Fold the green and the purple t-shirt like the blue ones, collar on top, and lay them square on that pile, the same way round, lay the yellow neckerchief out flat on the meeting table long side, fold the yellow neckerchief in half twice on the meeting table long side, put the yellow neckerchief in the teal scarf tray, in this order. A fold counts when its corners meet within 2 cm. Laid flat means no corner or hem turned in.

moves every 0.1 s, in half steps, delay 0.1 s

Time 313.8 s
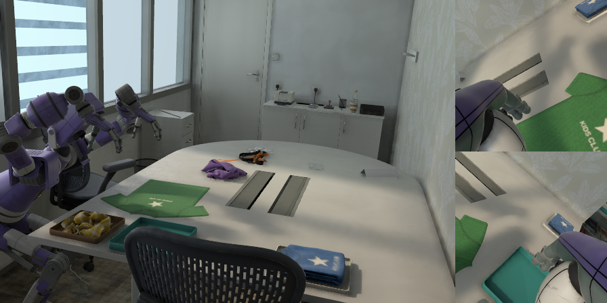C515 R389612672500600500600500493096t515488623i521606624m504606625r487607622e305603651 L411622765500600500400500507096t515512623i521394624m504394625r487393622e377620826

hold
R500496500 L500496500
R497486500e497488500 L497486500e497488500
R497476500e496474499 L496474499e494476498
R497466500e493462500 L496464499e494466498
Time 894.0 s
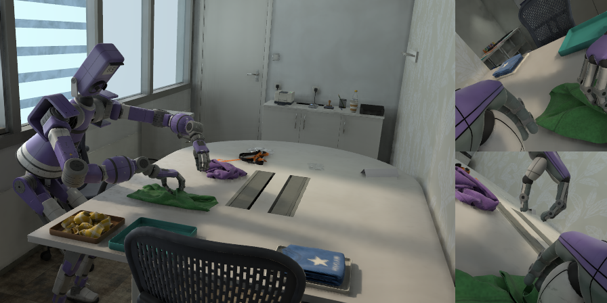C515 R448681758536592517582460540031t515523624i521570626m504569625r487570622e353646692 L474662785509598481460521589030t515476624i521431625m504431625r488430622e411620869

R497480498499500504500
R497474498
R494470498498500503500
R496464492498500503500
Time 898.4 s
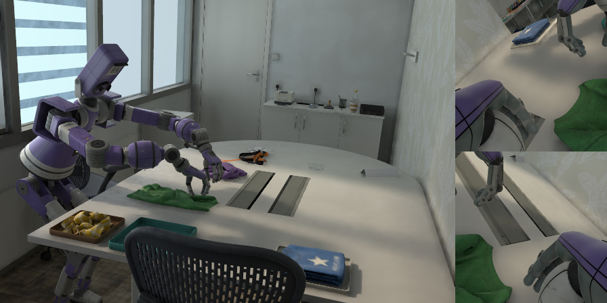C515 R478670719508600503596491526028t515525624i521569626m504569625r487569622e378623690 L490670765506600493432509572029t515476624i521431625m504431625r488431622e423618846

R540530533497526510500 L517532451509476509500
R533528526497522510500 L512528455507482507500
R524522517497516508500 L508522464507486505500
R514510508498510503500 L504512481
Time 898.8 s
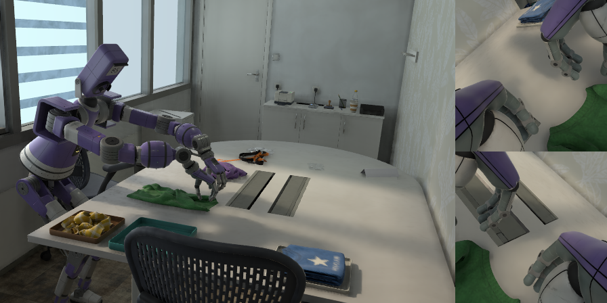C515 R485676725501600501599499511028t515525624i521569626m504569625r487569622e388623704 L493675756501600499422501562029t515476624i521431625m504431625r488431622e424619828

R504502501
L500500500
L498500499500500500500
R500502500 L501502498
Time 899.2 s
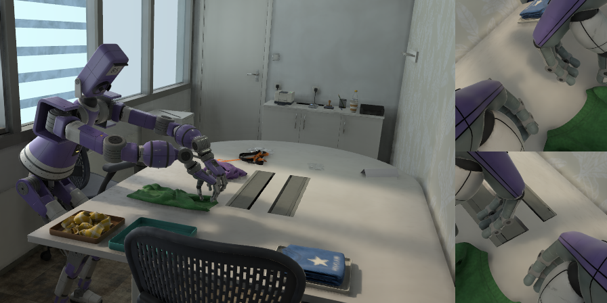C515 R486677726500600500600500506028t515525624i521569626m504569625r487569622e390623708 L493677754500600500419500559029t515476624i521431625m504431625r488431622e424620823

R499508502 L502508497
R498516503 L501516496502500501500
R498526503500500503500 L500524497
R499532502 L498532496502500501500
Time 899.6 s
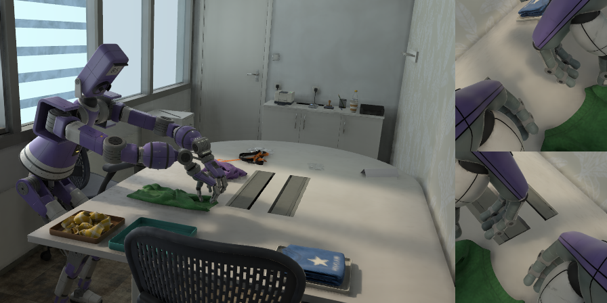C515 R486679726500600500600500506028t515525624i521569626m504569625r487569622e389624708 L494679753499600501419499559029t515476624i521431625m504431625r488431622e423620821

R499534502 L500534497
R500532500 L500532500
R500526500 L500528500
R500520503 L500520500
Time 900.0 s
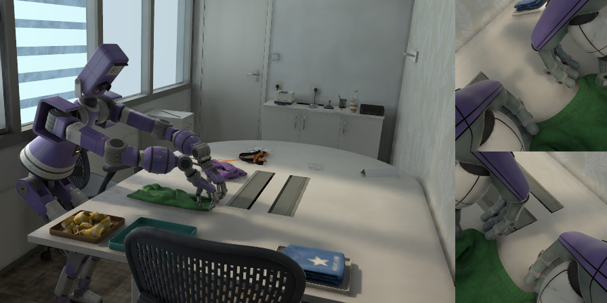C515 R486687726499600500600501506028t515525624i521569626m504569625r487569622e390627711 L493687753499600502419498559029t515476624i521431625m504431625r488431622e422624818

L500510500
R500504500
hold
R500504500499500502500t501500500
hold
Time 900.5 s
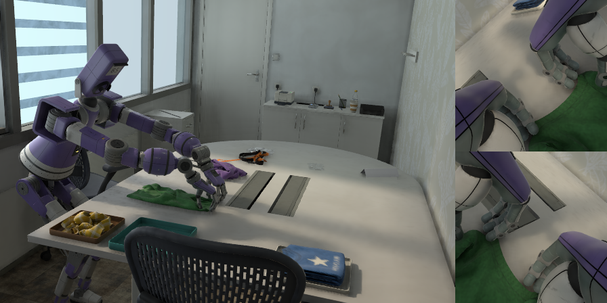C515 R486688727499600500600501506028t514525624i521569626m504569625r487569622e390628713 L493688753499600501419498559029t515476624i521431625m504431625r488431622e421625817

hold
Rt501502500i500496499m500498500r500497500 Lt500497500i500502500m500502500r500503500
Rt501504500i500494499m500495500r500495500 Lt500495500i500505500m500504500r500506500
Ri500495500r500495500 Lt500495500m500504500
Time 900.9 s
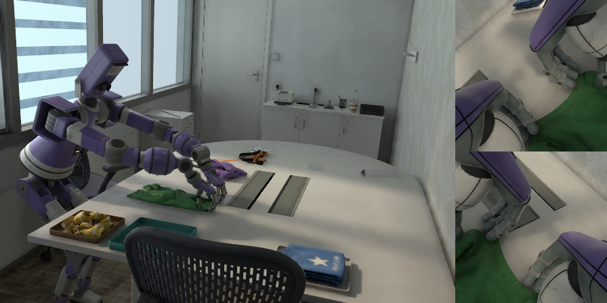C515 R486688727498600500600502506027t514526624i521568625m504568625r487568622e390627713 L493688753499600501419498559028t515475624i521432625m504431625r488432622e421625817

Rt500504500i500496500m500495500r500495500 Lt500495500i500505500m500504500r500506500
Rt500504500i500496500m500495500r500495500 Lt500496500i500505500m500504500r500506500
Rt500504500i500495500m500495500r500495500 Lt500496500i500505500m500504500r500506500
Rt500504500i500496500m500495500r500495500 Lt500495500i500505500m500504500r500506500
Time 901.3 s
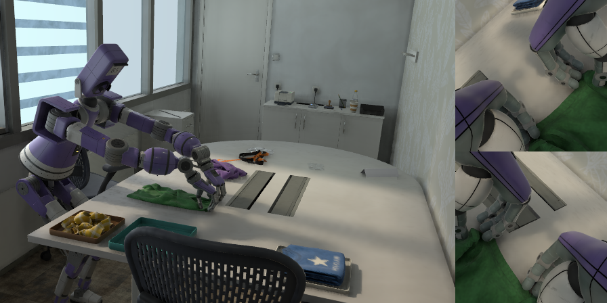C515 R486688727498600500600502506018t515529624i521562625m504562625r487562622e390627713 L493688753499600501419498559018t515470624i521437625m504436625r488438622e421625817

Rt500504500i500495500m500495500r500495500 Lt500495500i500505500m500504500r500506500
Rt500505500i500495500m500495500r500495500 Lt500495500i500506500m500504500r500506500
Rt500505500i500495500m500494500r500494500 Lt500495500i500506500m500504500r500506499
Rt501506500i500494500m500494500r500494500 Lt500494499i500507499m500504500r500506499
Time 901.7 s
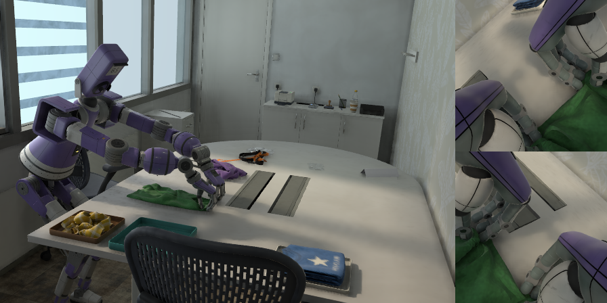C515 R486688727498600500600502506008t514533625i521556626m504556626r487555622e390627713 L493688753499600501419498559006t515464625i521444626m504442625r488447622e421625817

R500504497t501507499i500494499m500494499r500494500 Lt500494499i500508498m500504500
Rt501508499i500493498m500494499 Lt500493499m500505500
Rt500508499 Lt500497499i499503499m500505500
Rt500508498i499497499m500497499 Lm500506500
